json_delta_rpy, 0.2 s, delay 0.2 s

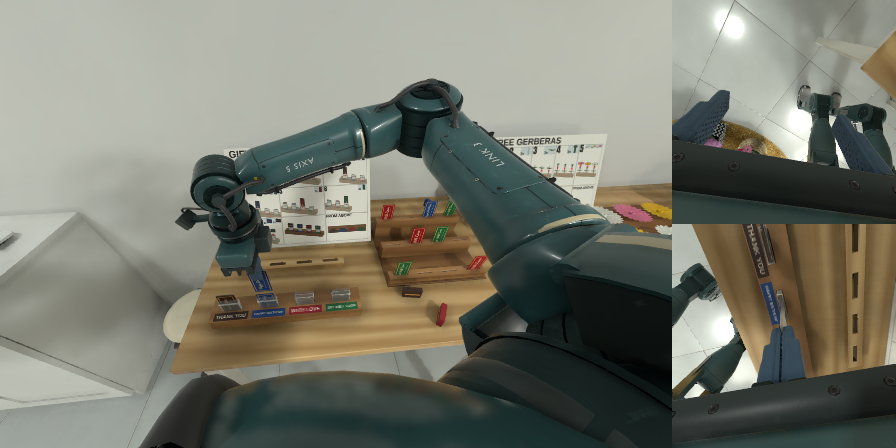R 411 -25 164, 3 -1 -100, 92 -39 3, 0. L 352 378 213, 0 0 -100, 0 -100 0, 110. Base. Head -28 42. Camera 103 -39 533, 65 -35 -67, -47 -88 0

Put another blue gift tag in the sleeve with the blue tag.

{"right": {"position": {"x": 0.1, "y": 0.1, "z": -5.8}}}
